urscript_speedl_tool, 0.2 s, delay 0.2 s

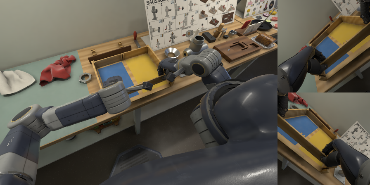R 119 455 373, -5 99 8, -54 -10 84, 0, tips 16 41 123, 21 56 125, 5 55 124, -12 53 121, -27 54 109. L -84 456 280, -3 99 10, 29 10 -95, 0, tips 15 -40 124, 21 -56 125, 4 -55 124, -12 -53 122, -28 -54 110. Base. Head -25 58. Camera 1427, 0 85 53, 100 0 0

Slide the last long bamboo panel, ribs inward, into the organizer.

speedl(in_tool([-0.001, 0.000, 0.008, 0.04, 0.03, 0.00]), a=5) # right
rq_move(255) # right
set_thumb([0.000, 0.000, 0.000]) # right
set_index([0.000, 0.000, 0.000]) # right
set_middle([0.000, 0.000, 0.000]) # right
set_ring([0.000, 0.000, 0.000]) # right
set_little([0.000, 0.000, 0.000]) # right
speedl(in_tool([-0.004, -0.002, 0.008, -0.02, -0.01, 0.00]), a=5) # left
rq_move(255) # left
set_thumb([0.000, 0.000, 0.000]) # left
set_index([0.000, 0.000, 0.000]) # left
set_middle([0.000, 0.000, 0.000]) # left
set_ring([0.000, 0.000, 0.000]) # left
set_little([0.000, 0.000, 0.000]) # left
set_base([0.000, 0.000, 0.00])
set_head([0.00, 0.00])
